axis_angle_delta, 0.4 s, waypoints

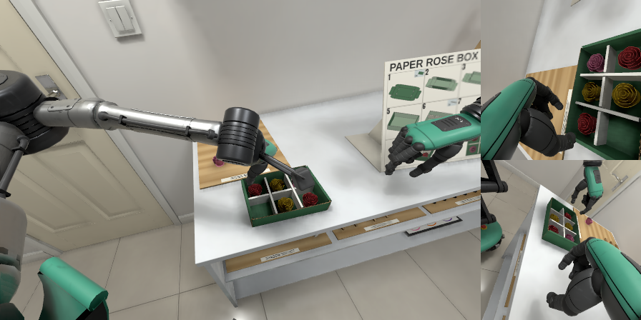R 573 -176 876, -5 13 -99, -31 94 14, 25, tips 14 19 125, 15 75 125, 7 43 74, -10 40 66, -22 40 59. L 474 142 869, 5 27 -96, -98 21 0, 26, tips 15 -18 124, 15 -75 125, 7 -43 74, -10 -41 66, -22 -39 60. Base. Head 23 29. Camera 192 35 1195, 66 34 -67, 38 -92 -10

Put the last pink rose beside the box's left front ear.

right position: 0.0 0.0 0.0; gripper: 2.5; thumb: 0.0 0.0 0.0; index: 0.0 0.0 0.0; middle: -0.1 0.0 0.0; ring: 0.0 0.0 0.0; little: 0.0 0.0 0.0
left position: 1.1 2.4 -0.2; rotation: -0.96 0.28 0.02 2.5; gripper: 2.6; thumb: 0.0 0.1 0.0; index: 0.0 -0.1 0.0; middle: 0.0 0.0 0.0; ring: 0.0 0.1 0.0; little: 0.0 0.0 0.0
base: 0.0 0.0 0.0
